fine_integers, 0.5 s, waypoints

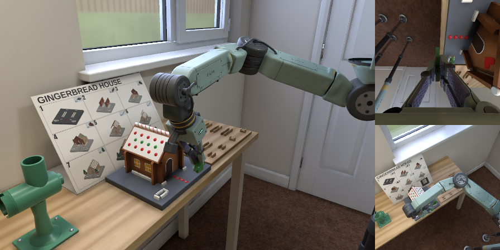R 545 384 110, 2 -47 -88, 100 6 -1, 8. Base. Camera 154 910 475, 59 -72 -38, -77 -63 0
54487,38398,10991,18775,20051,-4786,789,0,0,0

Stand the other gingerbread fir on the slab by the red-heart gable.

56682,48912,10168,18739,20099,-4648,803,5,2,0
